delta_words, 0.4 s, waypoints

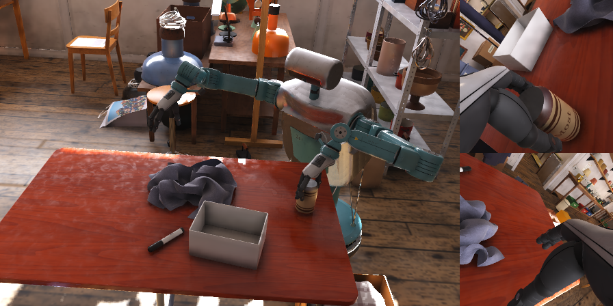R -207 767 1439, -7 100 -6, -73 -9 -67, 96, tips 15 -12 123, 21 106 124, 4 106 125. L 312 861 1184, 0 100 0, 74 0 68, 83, tips 15 0 124, 21 -101 126, 4 -95 125. Camera 1684, 2 52 85, 100 -5 0

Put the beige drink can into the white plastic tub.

R right 0 tipaway 0t500500500i500500500 L right 0 close 10t500492500i500497499m500508500
